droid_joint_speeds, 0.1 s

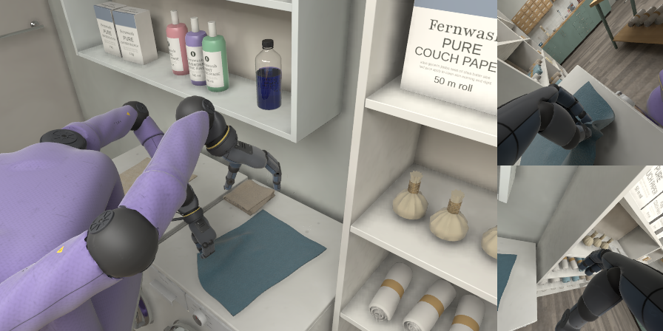R joints 119 -1 -90 75 -99 88 -103, 490 73 531, -1 0 -100, 100 0 -1, 83, tips 17 -11 104, 26 92 107, 7 92 107. L joints 72 72 -120 116 38 -19 26, 332 299 98, -1 5 -100, -67 75 4, 0, tips 16 -27 106, 26 -40 106, 7 -40 106. Torso joints 519. Camera 478 -628 1062, 1 82 -57, 100 -4 -5

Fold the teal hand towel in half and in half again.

[0.00, 0.00, 0.00, 0.00, 0.00, 0.00, 0.00, 0.00, 0.000, 0.000, 0.000, 0.000, 0.000, 0.000, 0.000, 0.000, 0.000, 0.90, -0.33, -0.69, 0.03, 1.18, 0.00, -1.22, 1.00, 0.000, 0.000, 0.000, 0.000, 0.000, 0.000, 0.000, 0.000, 0.000, 0.000]
